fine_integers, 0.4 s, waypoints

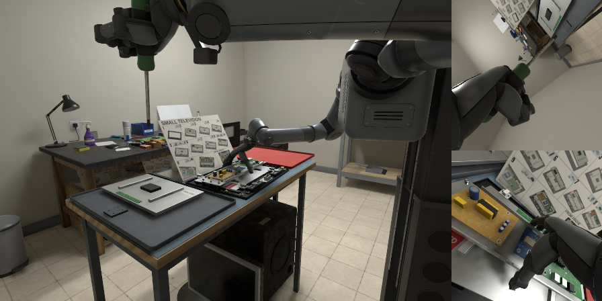R 524 -241 32, -7 2 -100, 97 -24 -7, 96, tips 17 -18 119, 31 120 114, 6 119 118, -19 118 115. L 514 492 453, 88 45 -12, -44 89 13, 0, tips 23 -35 94, 25 -44 66, 6 -44 66, -13 -35 59. Base. Camera 195 796 370, 34 -91 -22, -94 -35 -1
52364,-24070,3238,-24334,-18942,638,9600,1681,-1842,11879,3069,12042,11433,560,11892,11756,-1908,11759,11481,51410,49235,45344,-2921,16908,4524,0,2326,-3527,9350,2482,-4371,6646,560,-4420,6649,-1283,-3544,5903,0,0,0

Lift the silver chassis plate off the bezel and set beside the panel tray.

52358,-24076,3238,-24335,-18941,636,8466,1678,1143,12435,2963,10288,12079,560,10840,11997,-1907,11401,11631,51397,49217,45362,-2922,16923,4522,0,2267,-3610,9368,2478,-4513,6387,560,-3646,6352,-1290,-4122,6064,0,0,-6
